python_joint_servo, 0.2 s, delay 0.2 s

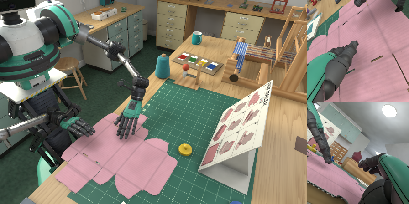R joints 28 37 -91 114 -67 -86 103, 390 -44 901, 82 1 -58, 58 0 82, 96, tips 15 -12 123, 21 106 124, 4 106 125, -13 107 122, -28 104 102. L joints 48 40 -54 85 86 -66 -52, 496 125 887, -1 0 -100, -18 98 0, 28, tips 55 -104 74, 26 -141 101, 5 -153 102, -17 -145 97, -40 -121 88. Torso joints 329. Base. Camera 949 -414 1615, -39 66 -64, 85 53 3
right.servo_j([0.497, 0.642, -1.597, 1.983, -1.174, -1.498, 1.798])
right.gripper.move(0.096)
right.move_thumb(0.015, -0.012, 0.123)
right.move_index(0.021, 0.106, 0.124)
right.move_middle(0.004, 0.106, 0.125)
right.move_ring(-0.013, 0.107, 0.122)
right.move_little(-0.028, 0.104, 0.102)
left.servo_j([0.837, 0.699, -0.934, 1.475, 1.497, -1.151, -0.913])
left.gripper.move(0.028)
left.move_thumb(0.055, -0.104, 0.074)
left.move_index(0.026, -0.141, 0.101)
left.move_middle(0.005, -0.153, 0.102)
left.move_ring(-0.017, -0.145, 0.097)
left.move_little(-0.040, -0.121, 0.088)
torso.move(0.329)
base.move(0.000, 0.000, 0.000)

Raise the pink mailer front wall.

right.servo_j([0.498, 0.643, -1.595, 1.986, -1.172, -1.497, 1.796])
left.servo_j([0.834, 0.697, -0.935, 1.472, 1.495, -1.147, -0.917])
left.move_index(0.027, -0.143, 0.097)
left.move_middle(0.004, -0.153, 0.102)
left.move_little(-0.040, -0.123, 0.085)
